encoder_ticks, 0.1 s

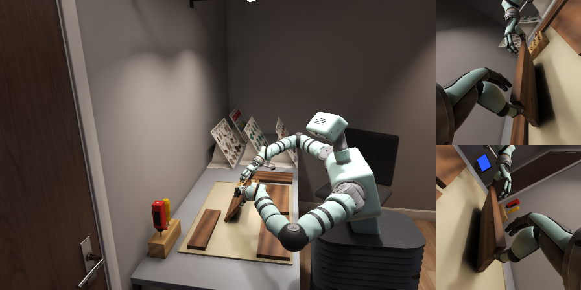R joints 75 83 -57 121 87 -26 1, 558 -140 120, 44 26 -86, 35 83 44, 46, tips 13 10 104, 18 69 105, 4 68 105. L joints 72 68 -48 120 77 -41 15, 560 81 119, 43 -27 -86, -34 84 -43, 45, tips 13 -10 105, 17 -68 105, 4 -68 105. Torso joints 130. Base. Camera 349 1390 821, 21 -93 -31, -98 -21 -4
2905,2988,1402,3421,3034,1755,2063,46,13,10,104,18,69,105,4,68,105,2867,2824,1505,3408,2923,1582,2217,45,13,-10,105,17,-68,105,4,-68,105,130,0,0,2048

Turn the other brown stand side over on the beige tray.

2845,2995,1417,3470,2912,1777,2148,30,18,23,103,18,69,105,4,68,105,2813,2824,1515,3457,2846,1587,2268,31,19,-22,104,17,-68,105,4,-68,105,129,0,0,2048
